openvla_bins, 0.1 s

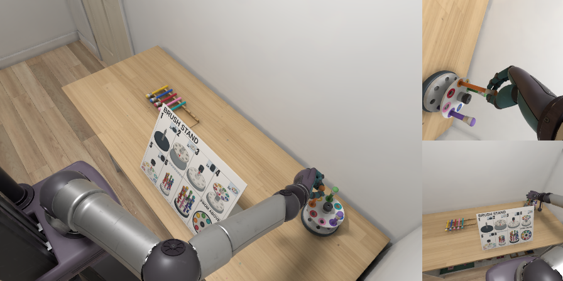R 339 154 932, 82 33 47, -5 -77 63, 10, tips 15 34 124, 23 59 125, 6 60 125, -10 43 56, -22 42 51. Base. Camera 1836, 0 -62 -79

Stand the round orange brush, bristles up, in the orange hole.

128 129 130 128 128 128 0 128 128 128 128 128 128 128 128 128 128 128 128 128 128 128 128 128 128
